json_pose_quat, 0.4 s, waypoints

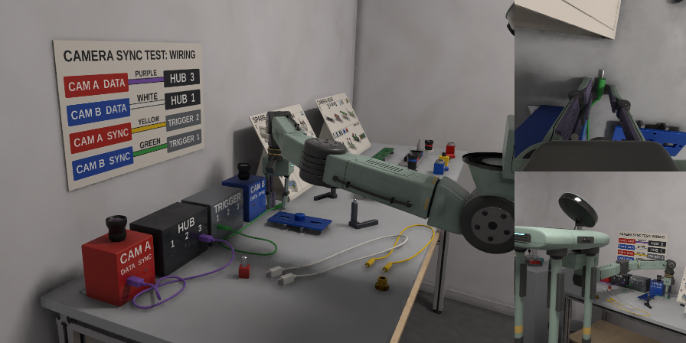R 809 -335 880, 0 1 -100, -100 -10 0, 28. Base. Camera 251 922 1330, 43 -87 -25, -89 -45 0
{"arm": {"position": [0.809, -0.335, 0.880], "rotation": [0.002, -0.741, 0.672, 0.002], "gripper": 0.028}, "base": [0.000, 0.000, 0.000]}

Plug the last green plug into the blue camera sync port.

{"arm": {"gripper": 0.000}}
